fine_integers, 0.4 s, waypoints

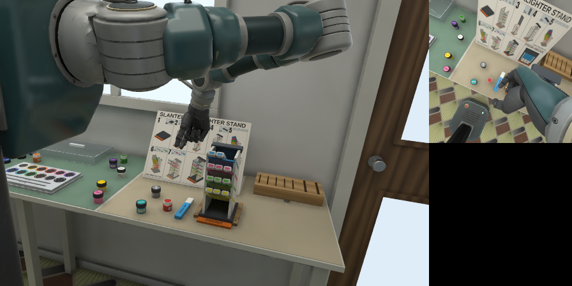R 457 -95 262, -41 31 -86, 90 1 -43, 18, tips 15 24 124, 15 70 126, 6 44 74, -10 40 66, -21 39 60. Base. Camera -306 -369 542, 93 20 -32, 24 -97 8
45660,-9456,26239,-18937,-17850,1233,1771,1493,2413,12423,1488,6989,12570,645,4379,7434,-967,4016,6636,-2121,3938,5988,0,0,0

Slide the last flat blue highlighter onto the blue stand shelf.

48582,-6577,21819,-24133,-13256,1676,1762,1515,2454,12430,1556,6952,12505,554,4386,7401,-1054,4016,6589,-2141,3948,5947,4,4,0
